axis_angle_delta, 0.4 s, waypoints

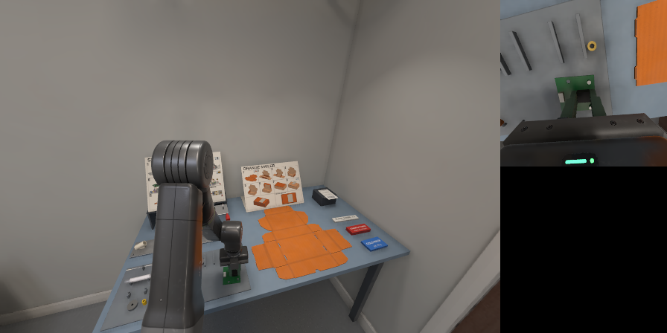R 309 -304 15, 0 0 -100, -52 -85 0, 23. Camera -97 -60 707, 71 -58 -40, -63 -78 0

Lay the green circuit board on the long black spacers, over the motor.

position: 3.9 -0.4 13.3; rotation: -0.07 -0.05 1.00 2.0; gripper: 0.0
